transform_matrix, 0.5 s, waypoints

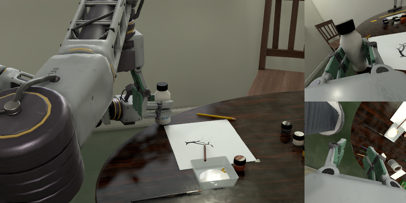R 524 40 301, 0 0 -100, 98 19 0, 60. L 692 498 67, 94 31 -17, 31 -95 0, 46. Camera 448 -745 695, 15 89 -44, 98 -18 -2
right matrix: -0.194 0.981 0.002 0.524 0.981 0.194 0.001 0.040 0.000 0.002 -1.000 0.301; gripper: 0.060
left matrix: 0.166 0.311 0.936 0.692 0.053 -0.950 0.306 0.498 0.985 -0.001 -0.174 0.067; gripper: 0.046

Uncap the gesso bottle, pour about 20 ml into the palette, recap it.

right matrix: -0.194 0.981 0.003 0.523 0.981 0.194 0.002 0.040 0.001 0.003 -1.000 0.302
left matrix: 0.167 0.312 0.935 0.692 0.053 -0.950 0.307 0.500 0.985 -0.002 -0.175 0.056; gripper: 0.036
